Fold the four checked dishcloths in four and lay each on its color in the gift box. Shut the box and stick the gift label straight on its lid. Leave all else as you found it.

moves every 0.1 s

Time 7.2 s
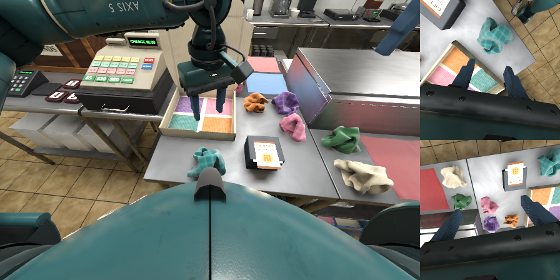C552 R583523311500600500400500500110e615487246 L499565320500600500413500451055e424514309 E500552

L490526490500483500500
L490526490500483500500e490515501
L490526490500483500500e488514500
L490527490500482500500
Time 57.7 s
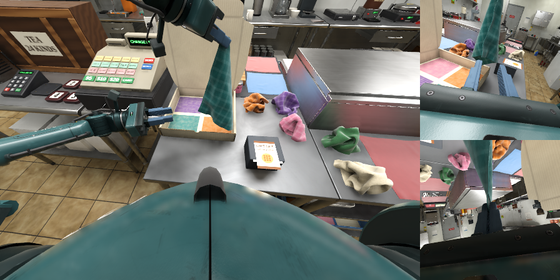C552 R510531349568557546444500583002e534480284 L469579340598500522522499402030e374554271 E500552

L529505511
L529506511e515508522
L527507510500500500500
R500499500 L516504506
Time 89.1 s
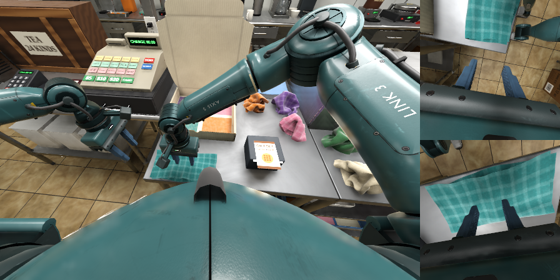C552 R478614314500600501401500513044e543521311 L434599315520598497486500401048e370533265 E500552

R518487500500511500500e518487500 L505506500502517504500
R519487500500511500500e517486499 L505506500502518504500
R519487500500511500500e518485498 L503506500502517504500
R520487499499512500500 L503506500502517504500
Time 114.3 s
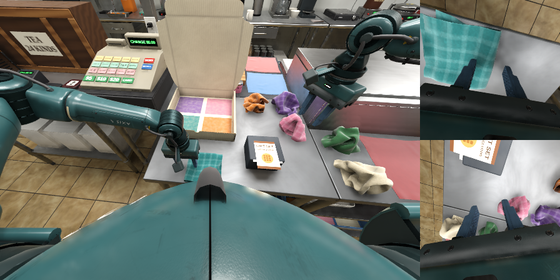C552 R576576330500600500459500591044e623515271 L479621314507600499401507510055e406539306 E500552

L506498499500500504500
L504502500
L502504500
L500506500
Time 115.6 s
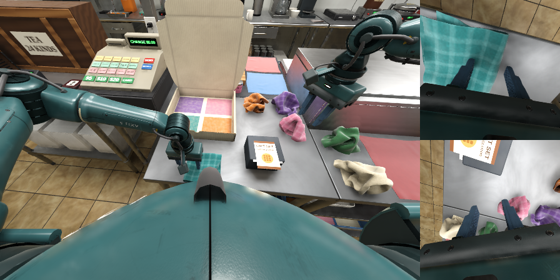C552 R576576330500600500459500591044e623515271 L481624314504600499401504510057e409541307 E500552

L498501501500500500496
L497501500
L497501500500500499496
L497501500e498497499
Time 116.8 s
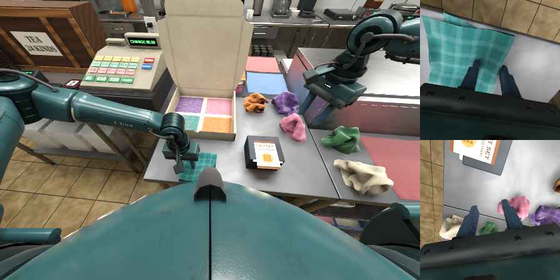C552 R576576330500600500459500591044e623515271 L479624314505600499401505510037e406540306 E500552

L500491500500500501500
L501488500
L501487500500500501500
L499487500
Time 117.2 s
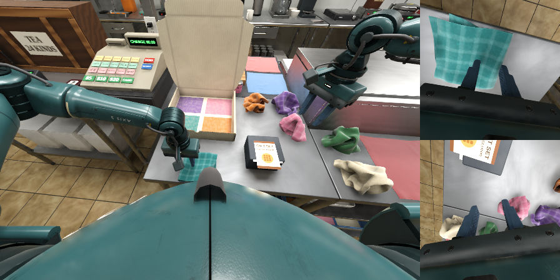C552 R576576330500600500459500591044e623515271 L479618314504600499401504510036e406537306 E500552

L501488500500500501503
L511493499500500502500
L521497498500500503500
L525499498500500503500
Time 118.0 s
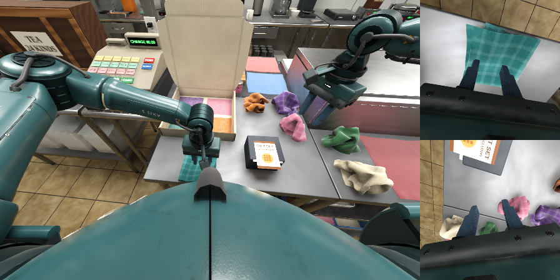C552 R576576330500600500459500591044e623515271 L493615313497600500401497510039e423536312 E500552

L523501498500500503500
L518504499500500502500
L513507499501500502500
L511510499501500502500
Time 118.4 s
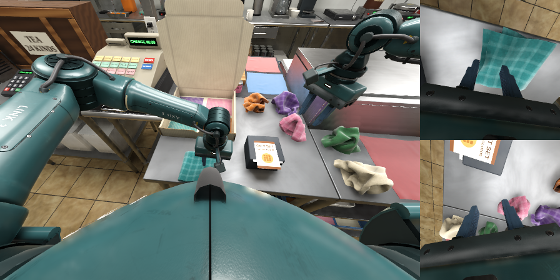C552 R576576330500600500459500591044e623515271 L502618312493600501401493510039e434537314 E500552

L511510499500500502500
L506506500
L502502500
hold
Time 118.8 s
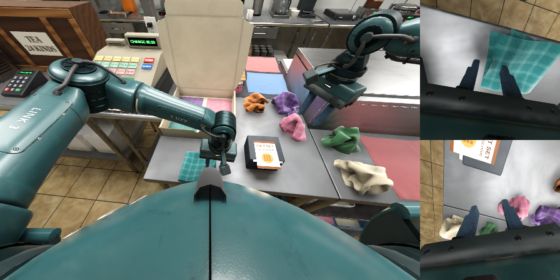C552 R576576330500600500459500591044e623515271 L504620312491600500401491510039e438539315 E500552

hold
L500503500
L500506499
L501507499
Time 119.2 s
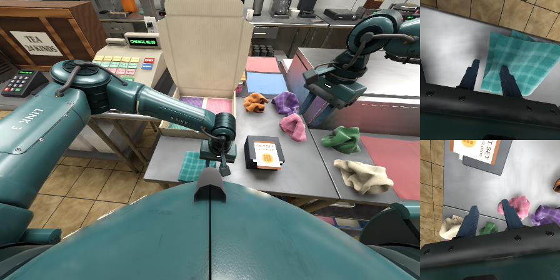C552 R576576330500600500459500591044e623515271 L504622312491600500401491510039e438540315 E500552

L501506499
L501506499
L500506499
hold
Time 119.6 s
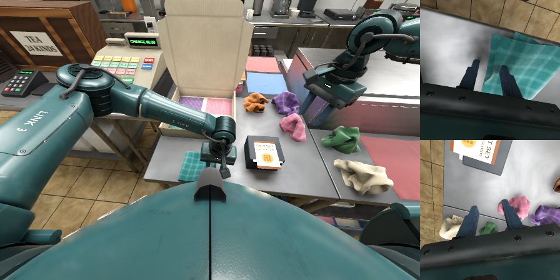C552 R576576330500600500459500591044e623515271 L505624312492600500401492510039e439542315 E500552

L500501500
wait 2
L499501500500500501495
L497501500500500501490
L496501500
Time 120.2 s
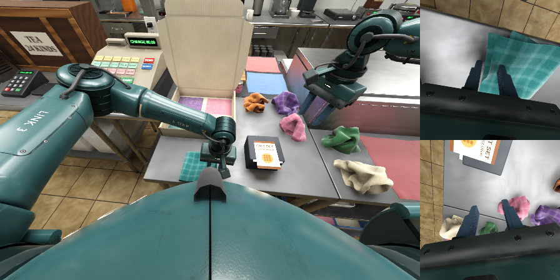C552 R576576330500600500459500591044e622515271 L504624312491600500401491510029e439542315 E500552

L496501500500500500495
L497501500500500501500
L497501500500500501495
L496501500
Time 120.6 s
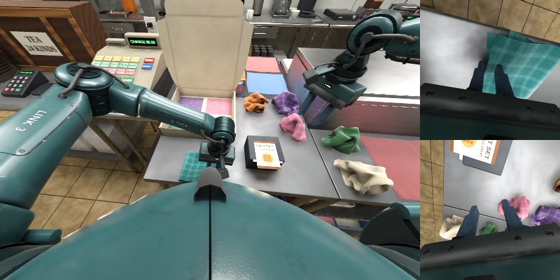C552 R576576330500600500459500591044e622515271 L503624312489599501401489510020e438541315 E500552

L496501500500500500495
L497501500
L497501500500500500495
L497501500
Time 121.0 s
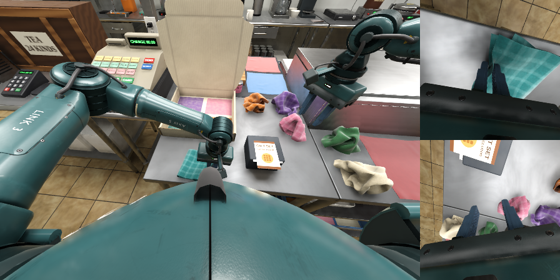C552 R576576330500600500459500591044e623515271 L501624312489599501401489510010e437541315 E500552

L497501500500500500497
L496501500
L496500500500500500495
L497500500
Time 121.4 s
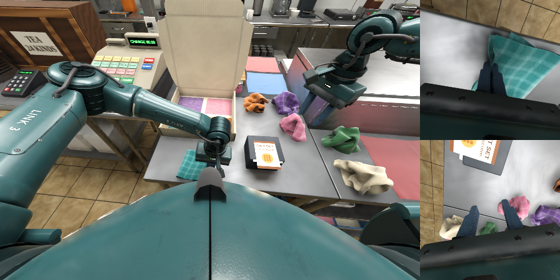C552 R576576330500600500459500591044e623515271 L500624312489599501401489510002e436541314 E500552

L498500500
hold
hold
hold
L496493501500500503500e504490501
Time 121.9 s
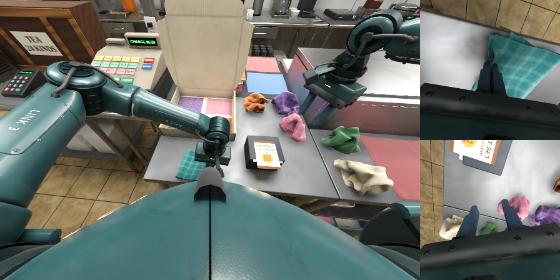C552 R576576330500600500459500591044e623515271 L500624312489599501401489510002e435541314 E500552

Re499497500 L493486502500500506500e505486501
L493483502501500507500
L493484502501500507500
L490486502500500506500
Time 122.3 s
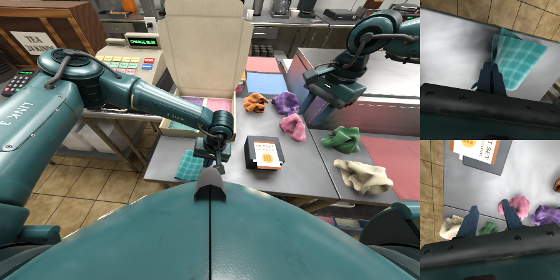C552 R576576330500600500459500591044e622514271 L497617312480598502402480510002e438535315 E500552

L488487503500500505500
L487488503501500505500
L487488502501500505500
L487488502500500505500
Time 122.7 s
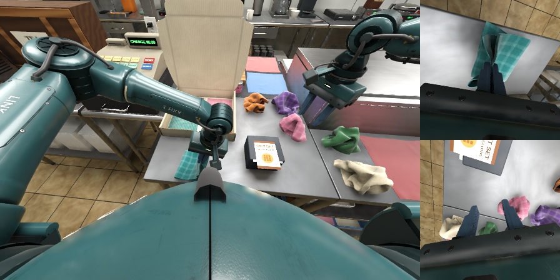C552 R576576330500600500459500591044e622514271 L491612313473596503404473510002e436531314 E500552

L488488501500499504500
L489490502500499503500
L489493502500500503500
L488494502
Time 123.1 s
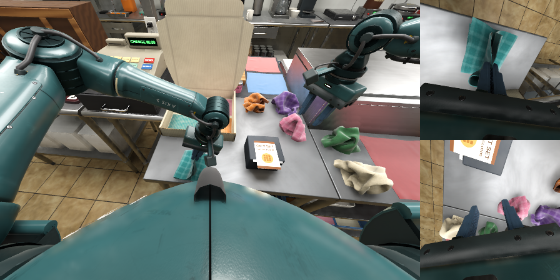C552 R576576330500600500459500591044e622514271 L486607314468595503406468509002e433528314 E500552

L488494502500500502500
L489493502500500502500
L489494501
L493496501501500501500
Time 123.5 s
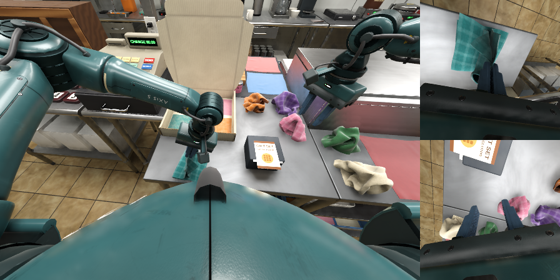C552 R576576330500600500459500591044e622514271 L482605315466594503406466509002e429525313 E500552

hold
L500500500
hold
hold
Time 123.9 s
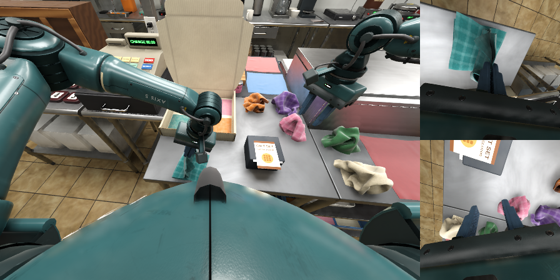C552 R576576330500600500459500591044e622514271 L481604315466594504406466509002e429525313 E500552

hold
hold
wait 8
L493496502499502499500
L486492505499504497500
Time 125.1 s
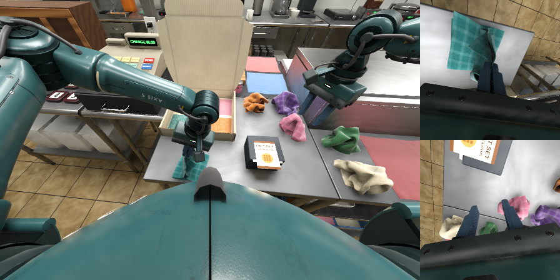C552 R576576330500600500459500591044e622514271 L478603316467594503406467511002e427525312 E500552

L483491505499505496500
L483491505499505496500
L484491505500504497500
L486493505500504497500
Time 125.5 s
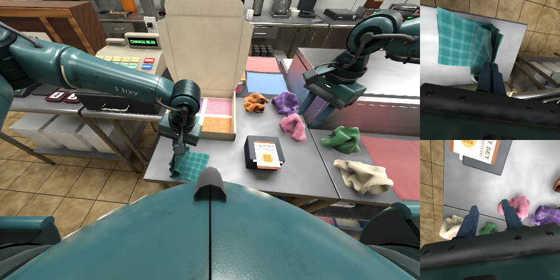C552 R576576330500600500459500591044e622514271 L472600318472596505405472517002e416522309 E500552

L497499502500503500500
L510505498501501504500
L517508496501500506500
L517509496501500506500
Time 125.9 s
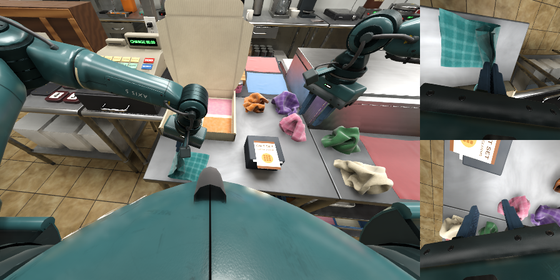C552 R576576330500600500459500591044e622514271 L475601317468595506407467519002e420523310 E500552

L515510497501500506500
L513512497502500506500
L513513497501500506500
L513513497501501506500
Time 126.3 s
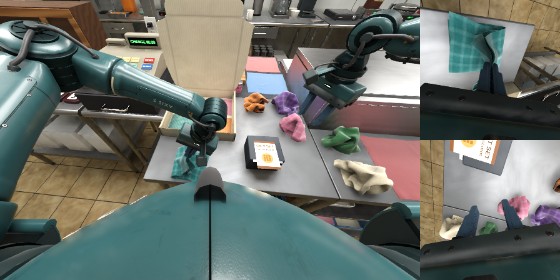C552 R576576330500600500459500591044e622514271 L481607316459591508411459518002e433526313 E500552

L512513497501500506500
L511513497502500505500e525506502
L509511498501500504500
L508510498501500504500
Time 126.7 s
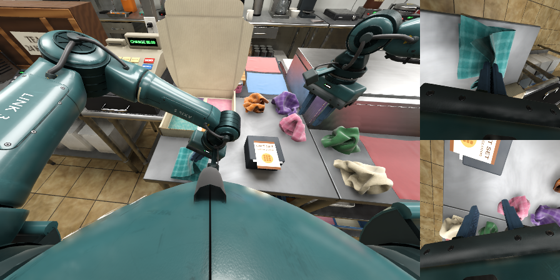C552 R576576330500600500459500591044e622514271 L486612315453588509414452517002e443529314 E500552

L507510498501500504500
L506510499501500504500
L506510498501500504500
L506509498501500503500
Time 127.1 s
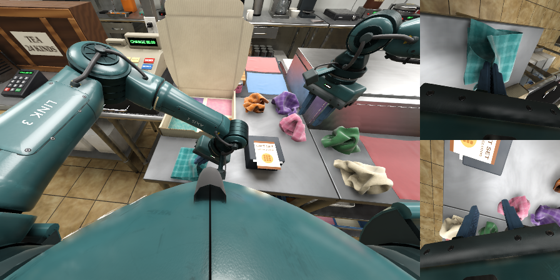C552 R576576330500600500459500591044e622514271 L489616314448584511417446516002e451533314 E500552

L504508499501500503500
L501507500500501503500
L500507500500501502500
L501506500501500502500
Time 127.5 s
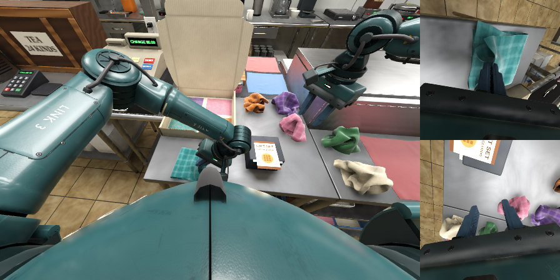C552 R576576330500600500459500591044e622514271 L489620314445582512419443517002e454536314 E500552

L501504500
hold
hold
hold
hold
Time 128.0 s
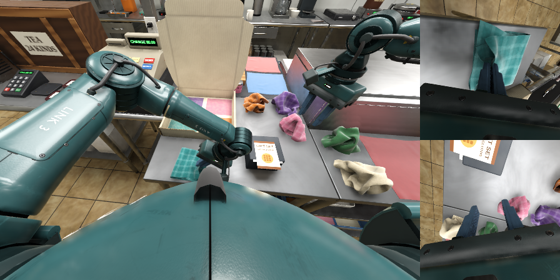C552 R576576330500600500459500591044e622514271 L490620314444582512420443516002e456537314 E500552

L502499498
L503499496
L503499497
hold
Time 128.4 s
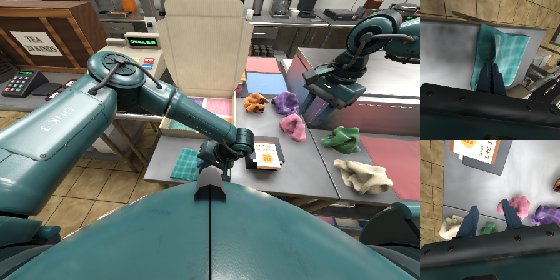C552 R576576330500600500459500591044e622514271 L490620313444582512420443516002e456537313 E500552

hold
hold
L500500500499500500519
hold
L500500500500500500500
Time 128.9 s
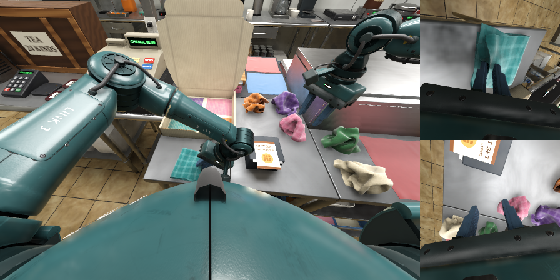C552 R576576330500600500459500591044e622514271 L490620313444582511420443517016e456537313 E500552

hold
hold
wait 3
L504499499
L507498498
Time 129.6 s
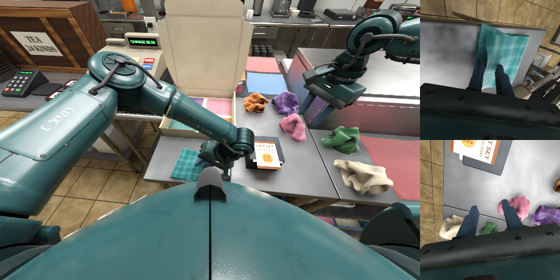C552 R576576330500600500459500591044e622514271 L491620313444582512420443516021e457537313 E500552

L509497498
L509497498
L508498498
L507497498
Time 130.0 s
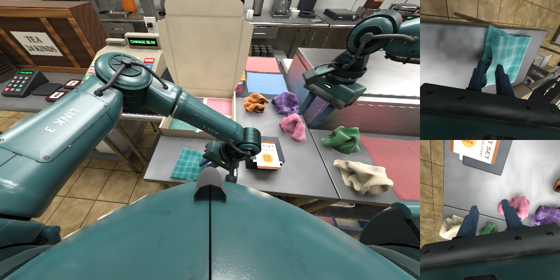C552 R576576330500600500459500591044e622514271 L495619312444582512420443516021e460537313 E500552

L507492499499500497500
L506486500499500493500
L505484500499500492500
L503484500498500492520
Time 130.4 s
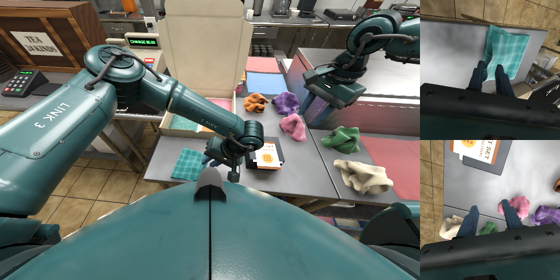C552 R576576330500600500459500591044e622514271 L498613311451586511415449517021e457534313 E500552

L492487502497500489500
L480489504497500486500
L474490505497500485500
L474489505497500485500
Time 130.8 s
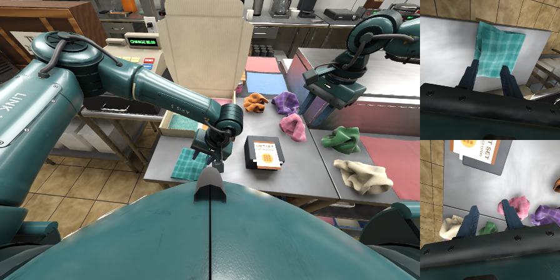C552 R577576330500600500459500591044e623514271 L491608313468595507407467519041e438529314 E500552

L475489505497500485500
L476490505497500487500
L485494503498500492500
hold
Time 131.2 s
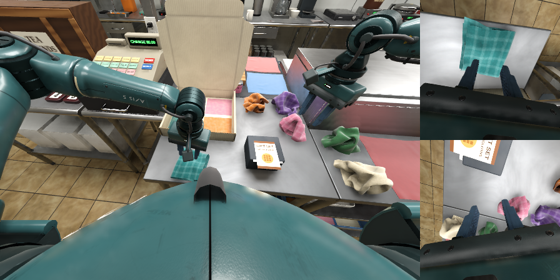C552 R577576330500600500459500591044e623514271 L482604315486599503403486520041e417528310 E500552

hold
hold
L492506501499500496500
L484511502498501493500
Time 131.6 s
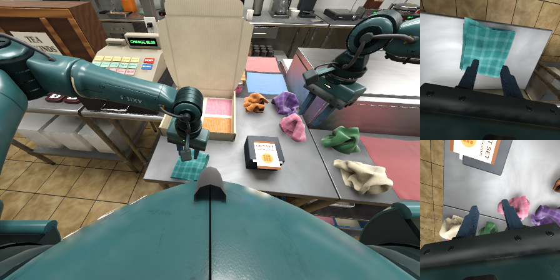C552 R576576330500600500459500591044e622514271 L480605315489599502403488520041e414529309 E500552

L481514502498501491500
L483514503498501491500
L483514503498502491500
L483514504498502492500
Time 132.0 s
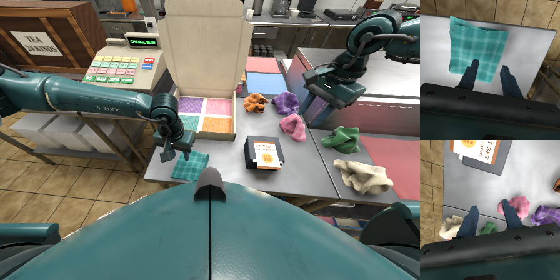C552 R576576330500600500459500591044e622514271 L473611316502600499403502523041e401534303 E500552

L489513503499501495500
L497513501
L500513500
L500512500
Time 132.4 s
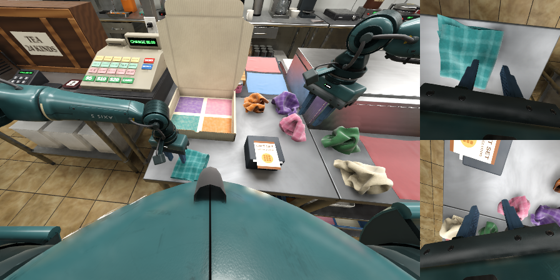C552 R576576330500600500459500591044e622514271 L470617317506600498403507524041e397538300 E500552

L500508500
hold
hold
hold
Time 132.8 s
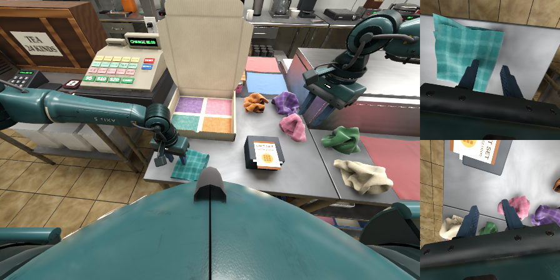C552 R576576330500600500459500591044e622514271 L470619317506600498403507524041e397539301 E500552

L500503500
L501507499e502499502
L501509499e503502502
L500508500e502504501
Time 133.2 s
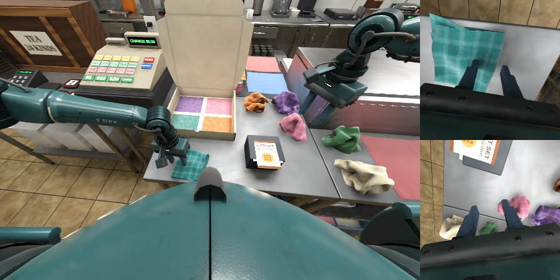C552 R576575330500600500459500591044e622514271 L470621317506600498403507524041e398538301 E500552

L500509500
L500509500
hold
L500502499
hold
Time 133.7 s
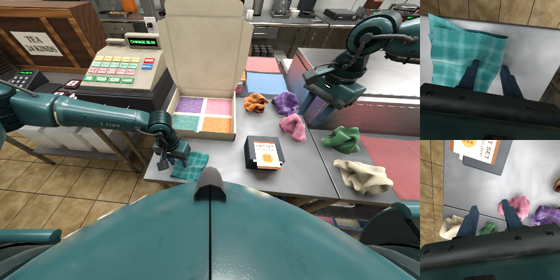C552 R576576330500600500459500591044e622514271 L470624317507600498403507524041e399541301 E500552

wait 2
L501502499499500499495
L502501499499500499490
L503501499
L503501499500500499495
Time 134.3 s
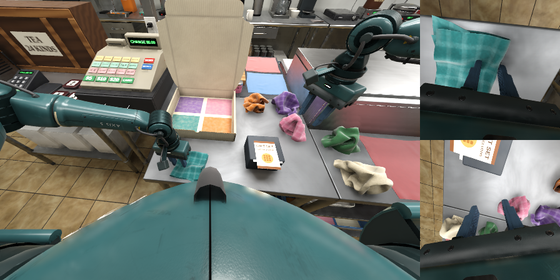C552 R576576330500600500459500591044e622514271 L471624317508600498403508524031e399541301 E500552

L503502499
L502502499499500499495
L503501499499500499500
L503502499500500499495
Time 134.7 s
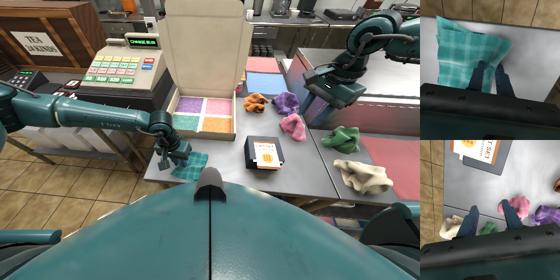C552 R576576330500600500459500591044e622514271 L472624316509600497403510524022e399541301 E500552

L503501499
L503501499500500500494
L503501499
L503501498500500500495
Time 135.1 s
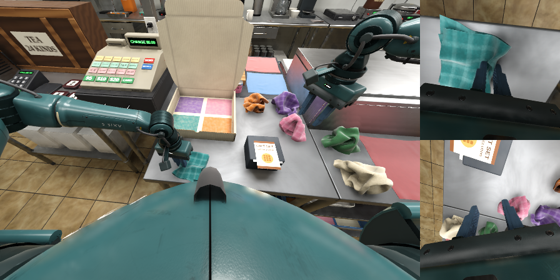C552 R576576330500600500459500591044e622514271 L473624316510599497403510524013e399541302 E500552

L503501498
L503502498499500500495
L503501499
L503502499
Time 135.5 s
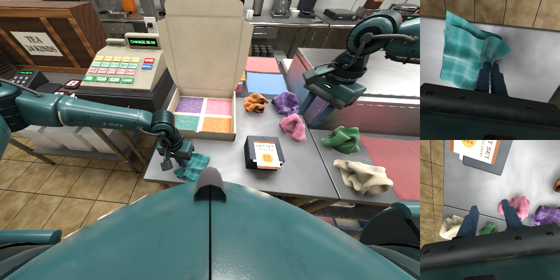C552 R576576330500600500459500591044e622514271 L475623316510599497403511524005e400542302 E500552

hold
hold
hold
hold
L502495499
